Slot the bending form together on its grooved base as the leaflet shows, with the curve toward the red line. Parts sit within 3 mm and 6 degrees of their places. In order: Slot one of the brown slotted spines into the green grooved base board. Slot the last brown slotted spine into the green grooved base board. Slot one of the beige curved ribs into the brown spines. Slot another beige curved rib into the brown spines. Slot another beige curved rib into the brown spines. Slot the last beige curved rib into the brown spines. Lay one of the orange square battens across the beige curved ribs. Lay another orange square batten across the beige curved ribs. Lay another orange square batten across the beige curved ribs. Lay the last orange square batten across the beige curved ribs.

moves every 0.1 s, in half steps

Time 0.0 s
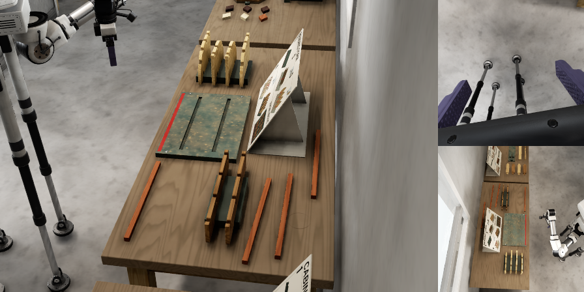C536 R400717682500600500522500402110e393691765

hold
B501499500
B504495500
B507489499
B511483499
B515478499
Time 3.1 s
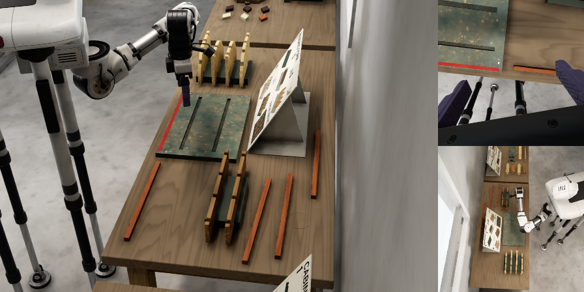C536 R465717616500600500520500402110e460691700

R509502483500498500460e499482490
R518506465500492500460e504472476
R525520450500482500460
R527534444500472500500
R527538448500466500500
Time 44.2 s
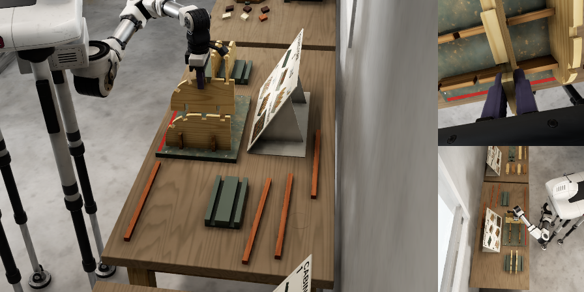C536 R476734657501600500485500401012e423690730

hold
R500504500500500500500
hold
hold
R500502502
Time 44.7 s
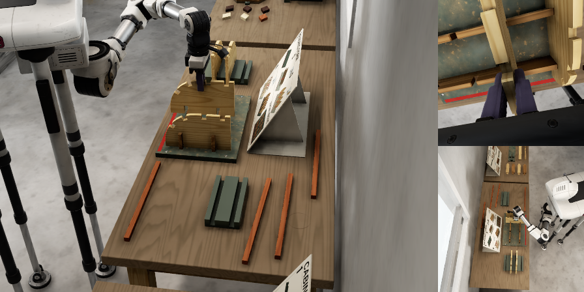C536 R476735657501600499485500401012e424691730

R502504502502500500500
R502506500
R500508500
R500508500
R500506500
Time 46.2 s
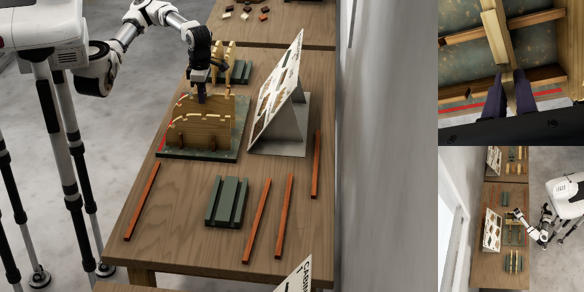C536 R476747657501600500485500401012e425696731

R500528500
R500524500
R500518500
R498512500
R498506500
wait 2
R498506500500500500518
hold
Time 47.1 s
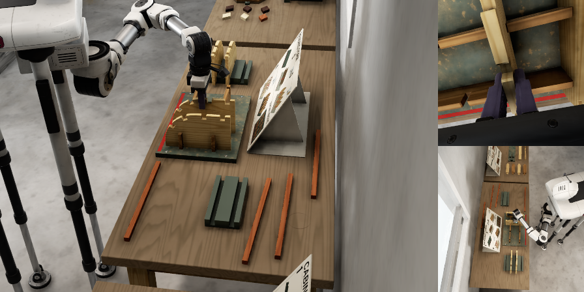C536 R476752657501600500485500401012e425699732

hold
hold
R500504500
hold
hold
hold
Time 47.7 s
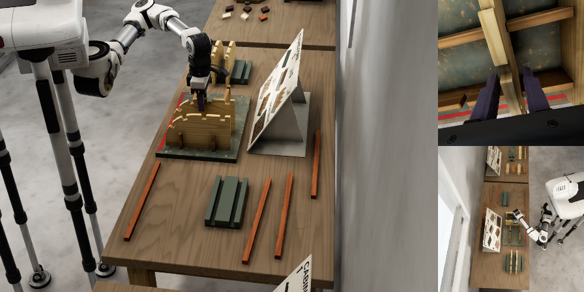C536 R476753657501600500485500401030e425699732

R500478500500500500508
R500454502
R501434512
R502430526500496500500e476468500
R506442556500488500500e456478509
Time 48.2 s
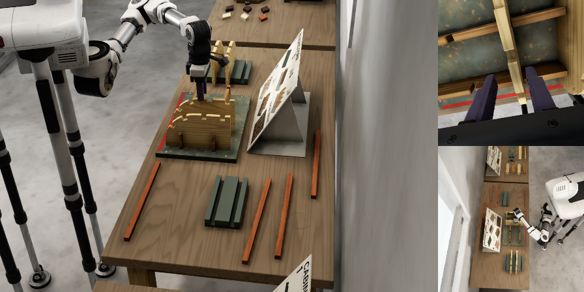C536 R476741659501600500485500401038e422694731

R507462584500478500500e441494518
R506478592498470502500e437502520
R506488588500464502500
R505496582502462500500
R507500580502462500500
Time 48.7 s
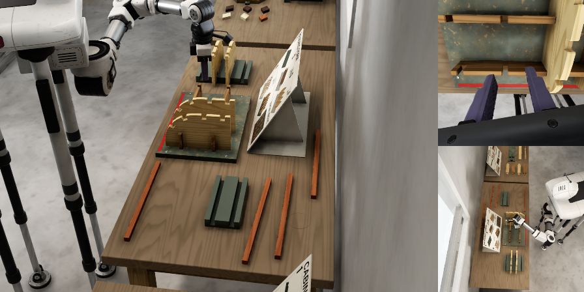C536 R478735681500600500512500401038e408694736

R507504578500462500500
R507504576500462500500
R509504576500462500500
R509504576502462500500
R509504574502462500500
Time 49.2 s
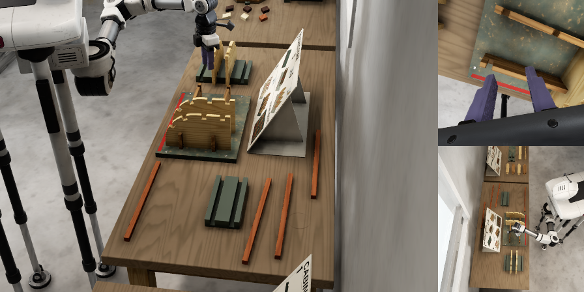C536 R480736701500600500545500411038e399695737

R507506574502462500500
R507506574500462500500
R507506574500462500500
R507506572500464500500e486494499
R505506572502464498500
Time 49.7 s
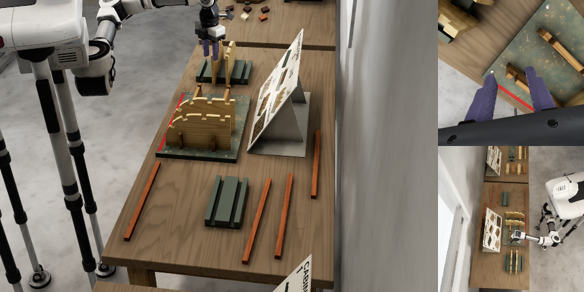C536 R482738720500600500572500431038e395695738

R505506576502462500500
R507506578500462500500
R507506578500462500500
R507506576502462498500
R507506580502462500500
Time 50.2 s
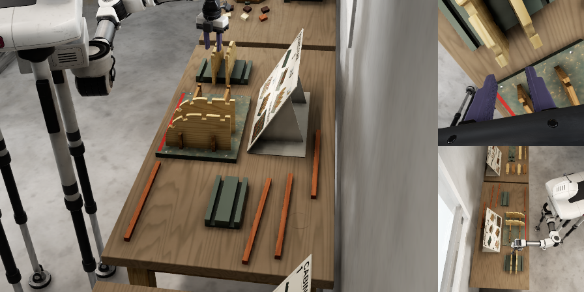C536 R484739739500600500591500459038e395695738

R509508586500464500500
R508510596500468500500
R508510598502474500500
R507506584502484500500
R506504562502492500500
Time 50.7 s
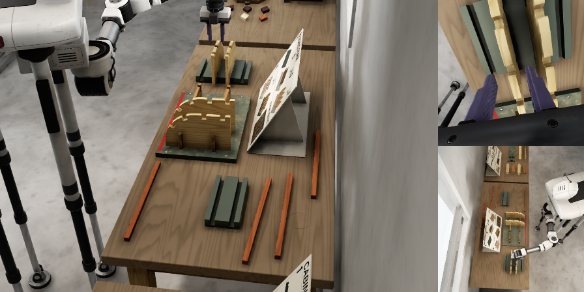C536 R486741763500600500599500484038e401697738

R502502532
hold
hold
hold
R502522500500500498500
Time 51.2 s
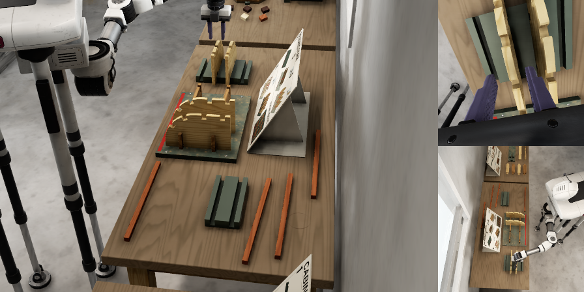C536 R487741767500600501599500485038e402697738

R502544500
R500556500
R500552500500500500492
R500540500
R500524500
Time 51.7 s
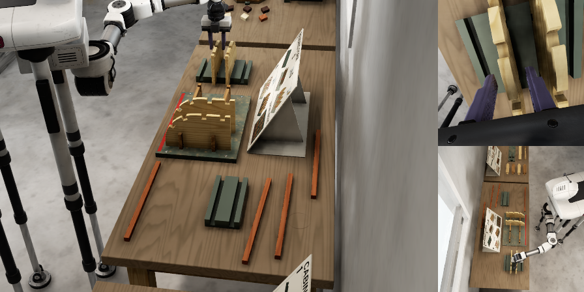C536 R487753767500600500599500485038e401703739

R500510500
hold
hold
R500500500500500500470
hold
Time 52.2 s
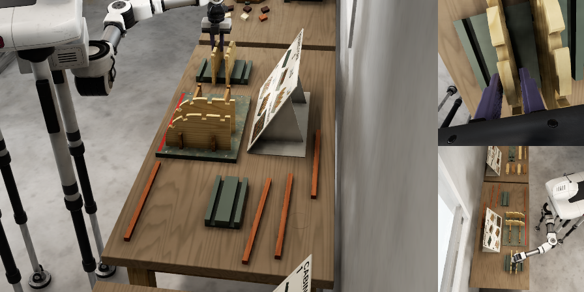C536 R487754767501600500599500485016e401703739

hold
hold
R500490500
R500474500
R500458498
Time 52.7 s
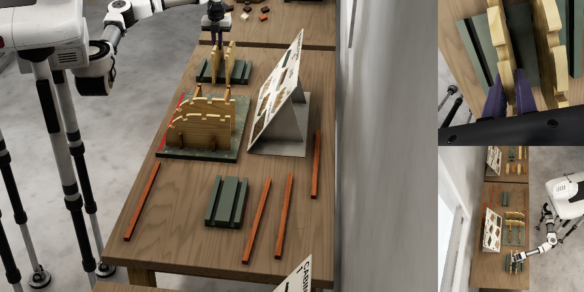C536 R487752767500600500599500485012e401702739

R500448498
R500456498
R500478500
R500494500
hold
hold
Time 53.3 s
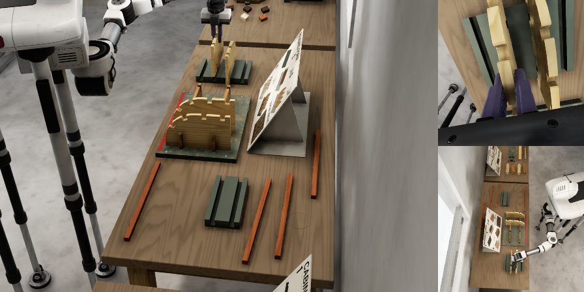C536 R487745766501600500599500485012e402699738

R500476494500498500500
R499454484500494500500
R497442460500484500500
R496446440500472500500
R496458432500466500500
